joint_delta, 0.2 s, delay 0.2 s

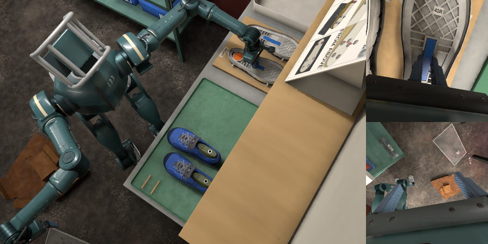R joints 108 -7 88 83 72 96 103, 429 -497 236, 0 0 -100, 0 -100 0, 110. L joints 85 102 -95 83 -88 70 0, 312 666 56, 17 6 -98, 34 -94 0, 17. Torso joints 353. Base. Camera 864 57 1515, -34 10 -93, 58 80 -12

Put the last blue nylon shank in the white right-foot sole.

R500499500500500500500500 L499500499499501498499515 B500500500
